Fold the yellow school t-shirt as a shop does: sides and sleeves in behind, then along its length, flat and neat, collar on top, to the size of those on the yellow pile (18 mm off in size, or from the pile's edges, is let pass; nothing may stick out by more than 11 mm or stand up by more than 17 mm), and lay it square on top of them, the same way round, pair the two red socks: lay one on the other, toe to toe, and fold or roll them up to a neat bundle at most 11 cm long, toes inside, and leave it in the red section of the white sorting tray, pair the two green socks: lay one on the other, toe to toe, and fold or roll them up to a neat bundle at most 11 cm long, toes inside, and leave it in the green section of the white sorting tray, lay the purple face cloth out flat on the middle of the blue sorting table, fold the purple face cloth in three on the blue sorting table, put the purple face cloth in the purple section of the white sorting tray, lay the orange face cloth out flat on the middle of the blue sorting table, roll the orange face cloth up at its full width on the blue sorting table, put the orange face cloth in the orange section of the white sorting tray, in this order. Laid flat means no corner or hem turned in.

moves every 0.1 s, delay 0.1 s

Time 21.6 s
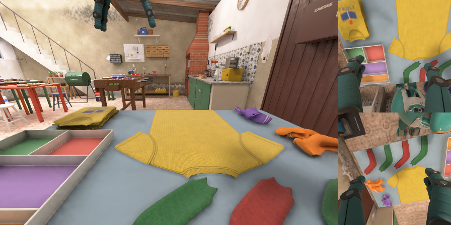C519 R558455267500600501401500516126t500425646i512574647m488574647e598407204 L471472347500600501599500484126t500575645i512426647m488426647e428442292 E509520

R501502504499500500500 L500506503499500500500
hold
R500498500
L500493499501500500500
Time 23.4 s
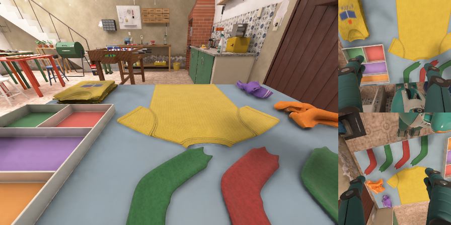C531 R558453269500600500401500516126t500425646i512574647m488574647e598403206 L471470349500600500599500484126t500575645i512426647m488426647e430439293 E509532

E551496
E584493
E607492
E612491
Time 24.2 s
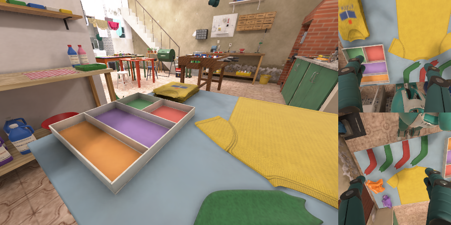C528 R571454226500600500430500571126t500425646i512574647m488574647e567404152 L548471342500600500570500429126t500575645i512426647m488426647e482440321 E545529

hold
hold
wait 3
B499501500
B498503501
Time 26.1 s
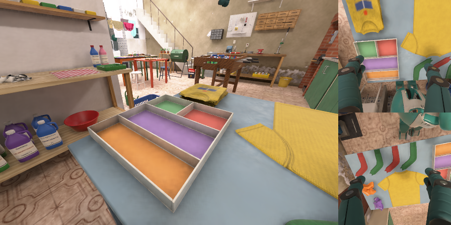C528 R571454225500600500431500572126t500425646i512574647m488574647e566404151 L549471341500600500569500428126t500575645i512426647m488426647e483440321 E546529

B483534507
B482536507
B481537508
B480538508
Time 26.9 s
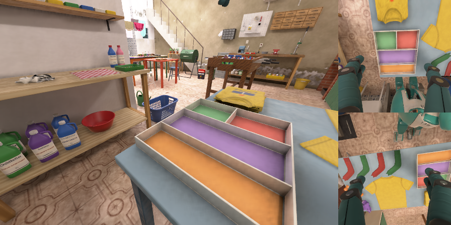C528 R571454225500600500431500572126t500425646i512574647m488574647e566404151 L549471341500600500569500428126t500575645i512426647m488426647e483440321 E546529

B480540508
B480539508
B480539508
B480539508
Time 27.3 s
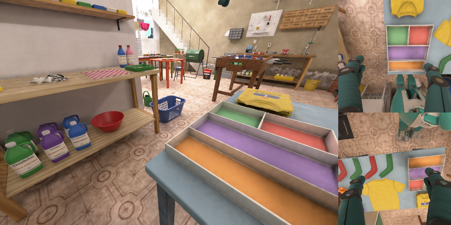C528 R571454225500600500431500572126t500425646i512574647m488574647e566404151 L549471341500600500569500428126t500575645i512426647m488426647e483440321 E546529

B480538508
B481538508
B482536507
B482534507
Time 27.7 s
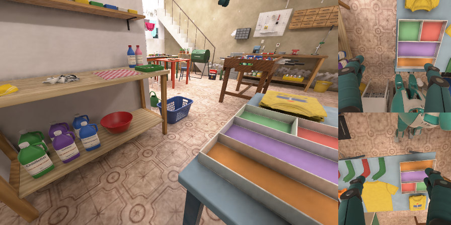C528 R571454225501600500431500572126t500425646i512574647m488574647e566404151 L549471341500600500569500428126t500575645i512426647m488426647e483440321 E546529

B483533507
B484532507
B485529506
B486527506
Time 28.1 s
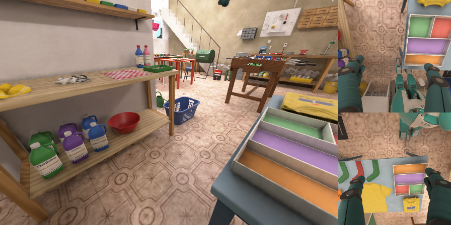C528 R571453225501600500431500572126t500425646i512574647m488574647e566404151 L549471341500600500569500428126t500575645i512426647m488426647e483440321 E546529

R501501499500500501500 B488525505
L501500499 B489523505
B490520504
R501500500 B491518504
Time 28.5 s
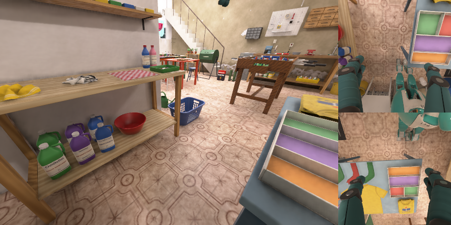C528 R571454225500600500431500572126t500425646i512574647m488574647e566404151 L549471341500600500569500428126t500575645i512426647m488426647e483440321 E546529

B492515503
B494512502
R501500500 B495509502
B497507502
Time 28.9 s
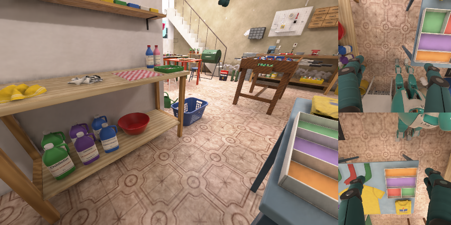C528 R571454225500600500431500572126t500425646i512574647m488574647e566404151 L549471341500600500569500428126t500575645i512426647m488426647e483440321 E546529

B498504501
hold
B500502497
B500504494
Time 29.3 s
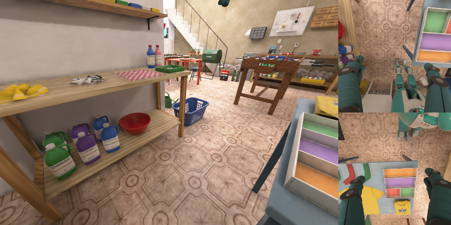C528 R571454225500600500431500572126t500425646i512574647m488574647e566404152 L549471341500600500569500428126t500575645i512426647m488426647e483440321 E546529

B500507490
B500509486
B500512482
B500514479
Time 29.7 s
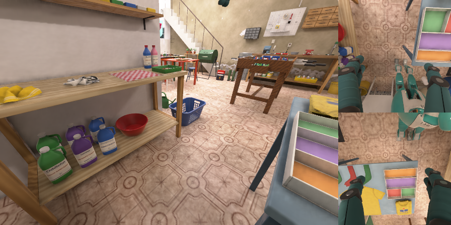C528 R571454225500600500431500572126t500425646i512574647m488574647e567404152 L549471341500600500569500428126t500575645i512426647m488426647e483440321 E546529

B500516476
B500518472
B501521469
B501523466
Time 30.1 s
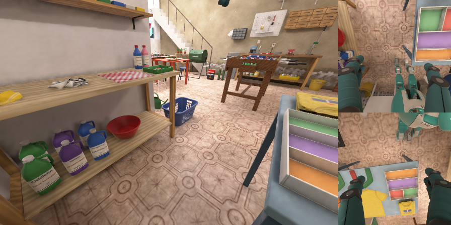C528 R571454225500600500431500572126t500425646i512574647m488574647e566404152 L549471341500600500569500428126t500575645i512426647m488426647e483440321 E546529

B501524463
B501526459
B501528457
B501530454
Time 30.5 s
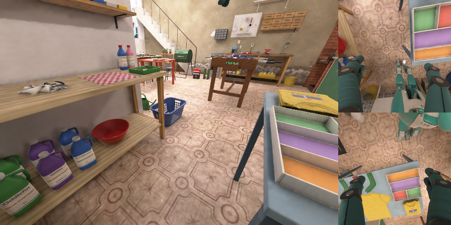C528 R571454225500600500431500572126t500425646i512574647m488574647e566404152 L549471341500600500569500428126t500575645i512426647m488426647e483440321 E546529

B501532451
B501533449
B501535447
B502536445
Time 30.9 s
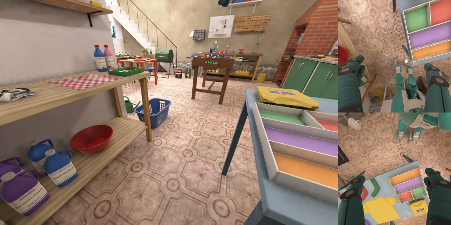C528 R571454225500600500431500572126t500425646i512574647m488574647e566404151 L549471341500600500569500428126t500575645i512426647m488426647e483440321 E546529

B502537443
B502538442
B502538442
B502539440
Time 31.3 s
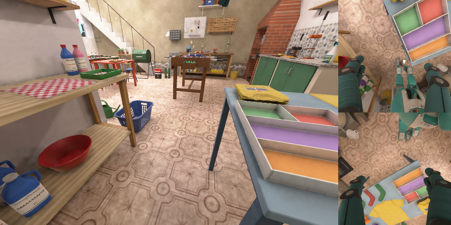C528 R571454225500600500431500572126t500425646i512574647m488574647e566404151 L549471341500600500569500428126t500575645i512426647m488426647e483440321 E546529

B502540439
B502541438
B502541437
B502541437
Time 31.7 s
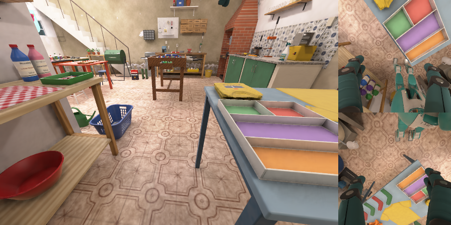C528 R571454225500600500431500572126t500425646i512574647m488574647e566404151 L549471341500600500569500428126t500575645i512426647m488426647e483440321 E546529

B502541438
B502540438
B502540438
B502540439
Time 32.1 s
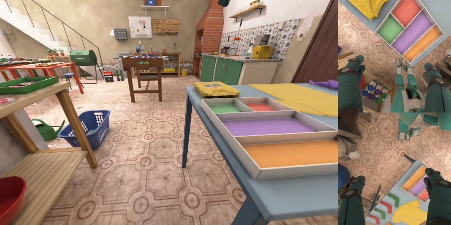C528 R571454225500600500431500572126t500425646i512574647m488574647e569404152 L549471341500600500569500428126t500575645i512426647m488426647e482440320 E546529

B502539440
B502538441
B502538443
B502537444
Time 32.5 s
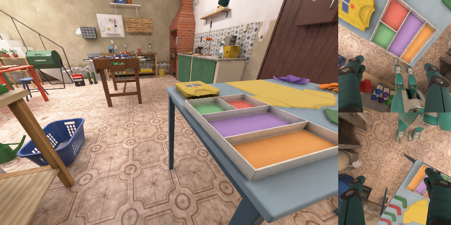C528 R571454225500600500431500572126t500425646i512574647m488574647e566404151 L549471341500600500569500428126t500575645i512426647m488426647e483440321 E546529

B501535446
B501534448
B501533450
B501531452
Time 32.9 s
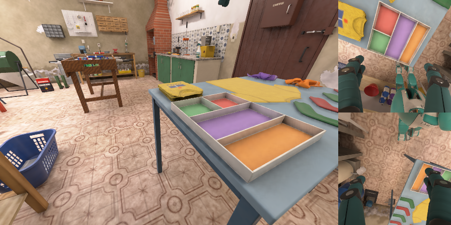C528 R571454225500600500431500572126t500425646i512574647m488574647e566404151 L549471341500600500569500428126t500575645i512426647m488426647e483440321 E546529

B501530454
B501528457
B501526460
B501524464
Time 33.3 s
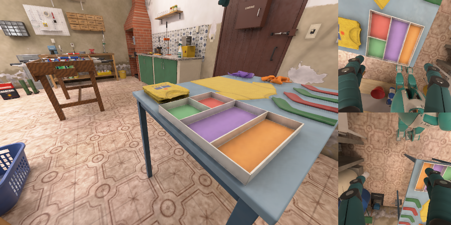C528 R571454225500600500431500572126t500425646i512574647m488574647e566404151 L549471341500600500569500428126t500575645i512426647m488426647e483440321 E546529

B501522466
B501520470
B500518473
B500516476
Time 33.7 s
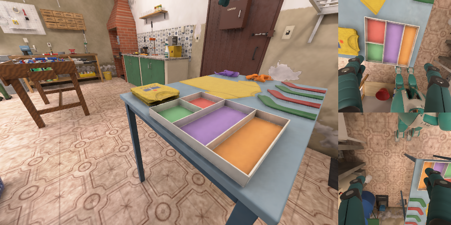C528 R571454225500600500431500572126t500425646i512574647m488574647e566404151 L549471341500600500569500428126t500575645i512426647m488426647e483440321 E546529

B500513479
B500511483
B500508487
B500506491
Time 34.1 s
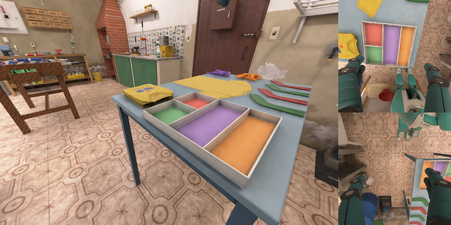C528 R571454225500600500431500572126t500425646i512574647m488574647e566404151 L549471341500600500569500428126t500575645i512426647m488426647e483440321 E546529

B500504494
hold
B500502500
B500504501
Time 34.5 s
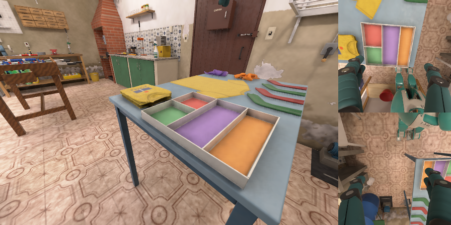C528 R571454225500600500431500572126t500425646i512574647m488574647e566404152 L549471341500600500569500428126t500575645i512426647m488426647e483440321 E546529

B500507500
B500510500
B500514500
B500517500
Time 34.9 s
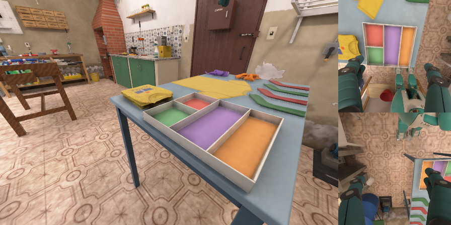C528 R571454225500600500431500572126t500425646i512574647m488574647e566404152 L549471341500600500569500428126t500575645i512426647m488426647e483440321 E546529

B500519500
B500521500
B500523500
B500526500
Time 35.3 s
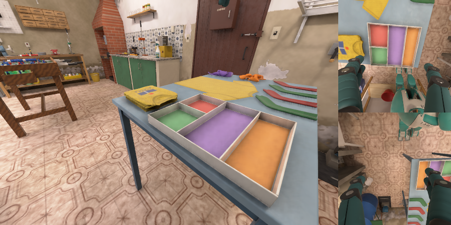C528 R571454225500600500431500572126t500425646i512574647m488574647e566404152 L549471341500600500569500428126t500575645i512426647m488426647e483440321 E546529

B500528500
B500530500
B500532500
B500534500
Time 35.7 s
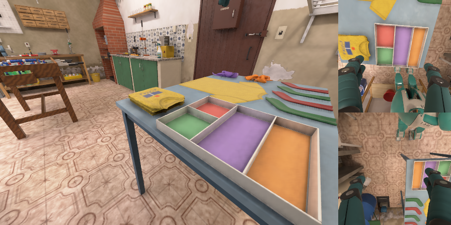C528 R571454225500600500431500572126t500425646i512574647m488574647e566404151 L549471341500600500569500428126t500575645i512426647m488426647e483440321 E546529

B500536500
B500537500
B500538500
B500538500
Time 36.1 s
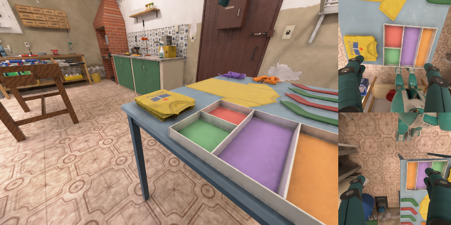C528 R571454225500600500431500572126t500425646i512574647m488574647e566404151 L549471341500600500569500428126t500575645i512426647m488426647e483440321 E546529

B500539500
B500540500
B500541500
B500540500
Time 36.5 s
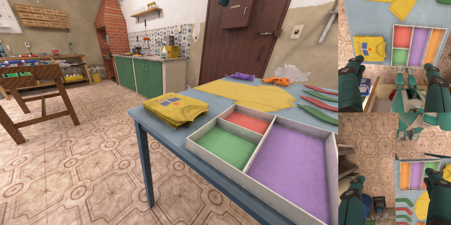C528 R571454225500600500431500572126t500425646i512574647m488574647e566404151 L549471341500600500569500428126t500575645i512426647m488426647e483440321 E546529

B500540500
B500539500
B500539500
B500538500
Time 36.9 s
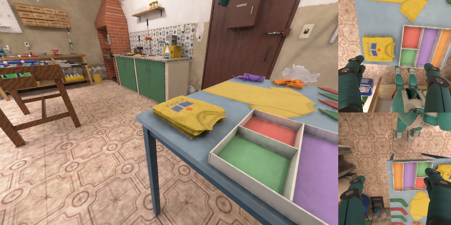C528 R571454225500600500431500572126t500425646i512574647m488574647e566404152 L549471341500600500569500428126t500575645i512426647m488426647e483440321 E546529

B500537500
B500536500
B500535500
B500533500
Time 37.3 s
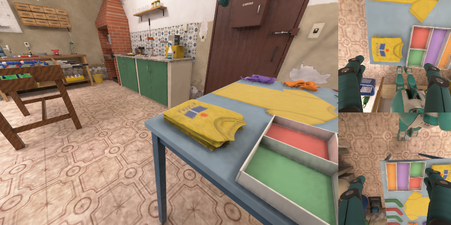C528 R571454225500600500431500572126t500425646i512574647m488574647e566404151 L549471341500600500569500428126t500575645i512426647m488426647e483440321 E546529

B500531500
B500529500
B500527500
B500525500
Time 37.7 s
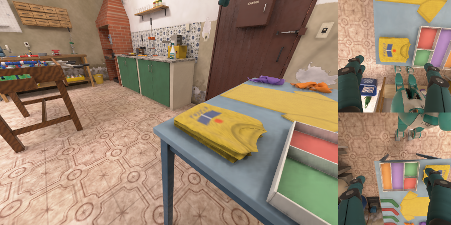C528 R571454225500600500431500572126t500425646i512574647m488574647e566404151 L549471341500600500569500428126t500575645i512426647m488426647e483440321 E546529

B500522500
B500519500
B500517500
B500515500
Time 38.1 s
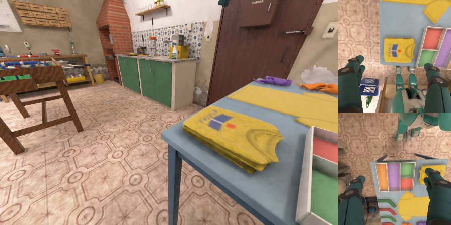C528 R571454225500600500431500572126t500425646i512574647m488574647e566404151 L549471341500600500569500428126t500575645i512426647m488426647e483440321 E546529

B500511500
B500508500
B500506500
hold
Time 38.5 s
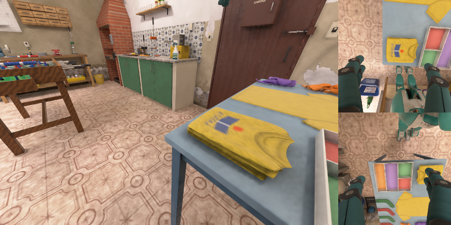C528 R571454225500600500431500572126t500425646i512574647m488574647e566404151 L549471341500600500569500428126t500575645i512426647m488426647e483440321 E546529

hold
hold
hold
B500502500
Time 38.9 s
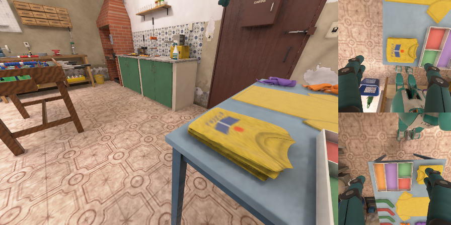C528 R571454225500600500431500572126t500425646i512574647m488574647e566404152 L549471341500600500569500428126t500575645i512426647m488426647e483440321 E546529

B500505500
B500509499
B501513499
B501518499
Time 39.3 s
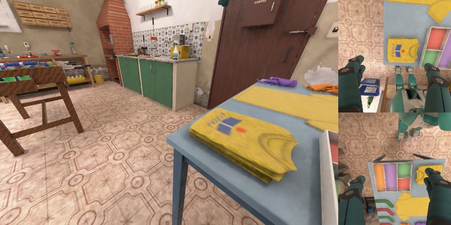C528 R571454225500600500431500572126t500425646i512574647m488574647e566404152 L549471341500600500569500428126t500575645i512426647m488426647e483440322 E546529

B501521499
B501525499
B501528499
B502531498
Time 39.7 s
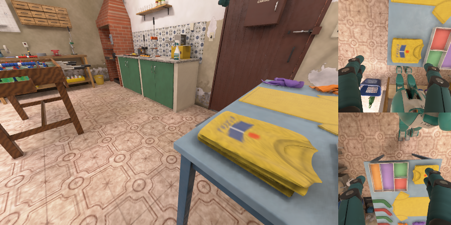C528 R571454225500600500431500572126t500425646i512574647m488574647e566404152 L549471341500600500569500428126t500575645i512426647m488426647e483440321 E546529

B502533498
B502535498
B502536498
B502538498
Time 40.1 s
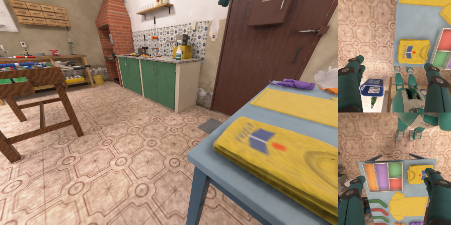C528 R571454225500600500431500572126t500425646i512574647m488574647e566404152 L549471341500600500569500428126t500575645i512426647m488426647e483440321 E546529

B502538498
B501538498
B501538498
B502538498
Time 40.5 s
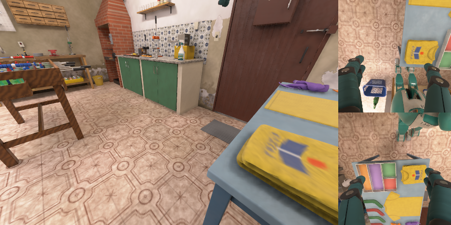C528 R571454225500600500431500572126t500425646i512574647m488574647e566404151 L549471341500600500569500428126t500575645i512426647m488426647e483440321 E546529

B502536498
B502534498
B502532498
B502529498
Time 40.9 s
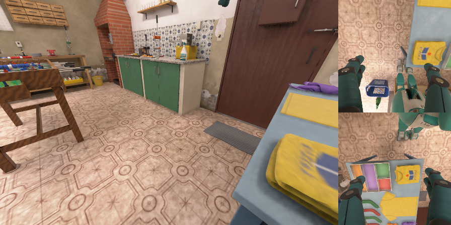C528 R571454225500600500431500572126t500425646i512574647m488574647e566404151 L549471341500600500569500428126t500575645i512426647m488426647e483440321 E546529

B501526499
B501523499
B501519499
B501515499
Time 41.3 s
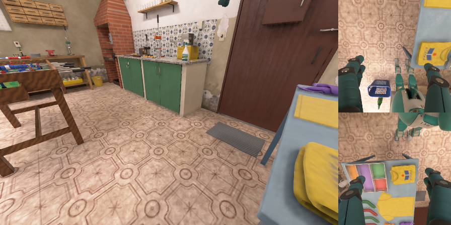C528 R571454225500600500431500572126t500425646i512574647m488574647e566404151 L549471341500600500569500428126t500575645i512426647m488426647e483440321 E546529

B500511499
B500507499
hold
B500502498
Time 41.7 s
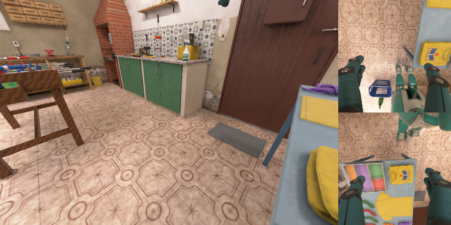C528 R571454225500600500431500572126t500425646i512574647m488574647e566404151 L549471341500600500569500428126t500575645i512426647m488426647e483440321 E546529

B500503495
B500506491
B500509487
B500511482
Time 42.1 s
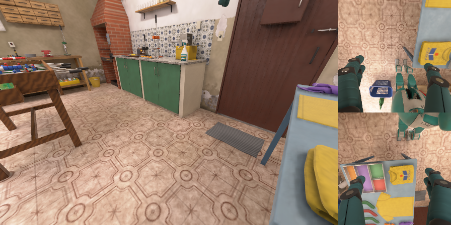C528 R571454225500600500431500572126t500425646i512574647m488574647e566404152 L549471341500600500569500428126t500575645i512426647m488426647e483440321 E546529

B500514478
B501516475
B501518472
B501520468
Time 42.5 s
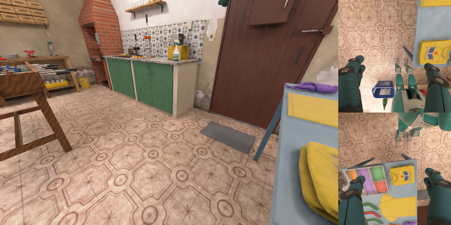C528 R571454225500600500431500572126t500425646i512574647m488574647e566404152 L549471341500600500569500428126t500575645i512426647m488426647e483440321 E546529

B500522464
B500524461
B501526458
B502528455
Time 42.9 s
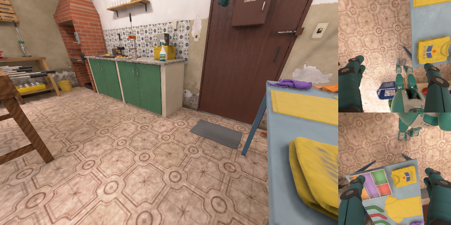C528 R571454225500600500431500572126t500425646i512574647m488574647e568404152 L549471341500600500569500428126t500575645i512426647m488426647e482440320 E546529

B502530452
B501532449
B501533447
B502534445
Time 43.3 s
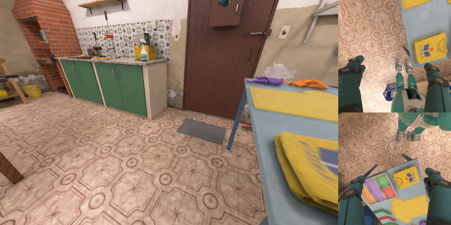C528 R571454225500600500431500572126t500425646i512574647m488574647e566404151 L549471341500600500569500428126t500575645i512426647m488426647e483440321 E546529

B502536442
B502537440
B502538439
B502538439
